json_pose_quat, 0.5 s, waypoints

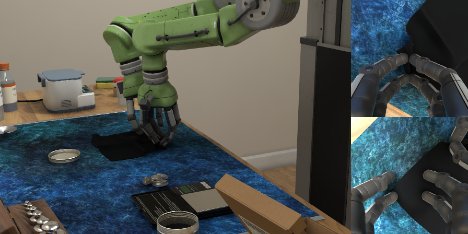R 270 -320 20, -21 18 -96, 64 77 0, 41, tips 18 -28 146, 18 28 147, -18 27 146, -18 -27 146. L 277 -213 23, -11 -11 -99, 74 -68 0, 0, tips 18 5 147, 18 -9 147, -18 -5 148, -18 5 148. Camera 707 982 439, -35 -90 -28, -93 37 -2
{"right": {"position": [0.270, -0.320, 0.020], "rotation": [0.131, -0.339, -0.930, -0.047], "gripper": 0.041, "thumb": [0.018, -0.028, 0.146], "index": [0.018, 0.028, 0.147], "middle": [-0.018, 0.027, 0.146], "ring": [-0.018, -0.027, 0.146]}, "left": {"position": [0.277, -0.213, 0.023], "rotation": [0.030, 0.913, 0.400, -0.072], "gripper": 0.000, "thumb": [0.018, 0.005, 0.147], "index": [0.018, -0.009, 0.147], "middle": [-0.018, -0.005, 0.148], "ring": [-0.018, 0.005, 0.148]}}

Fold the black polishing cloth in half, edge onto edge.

{"right": {"position": [0.272, -0.313, 0.023], "rotation": [0.147, -0.369, -0.916, -0.059], "index": [0.018, 0.029, 0.147], "middle": [-0.018, 0.028, 0.147], "ring": [-0.018, -0.027, 0.147]}, "left": {"position": [0.277, -0.213, 0.022], "thumb": [0.018, -0.005, 0.143], "index": [0.018, 0.005, 0.141], "middle": [-0.018, 0.010, 0.141], "ring": [-0.018, -0.010, 0.141]}}
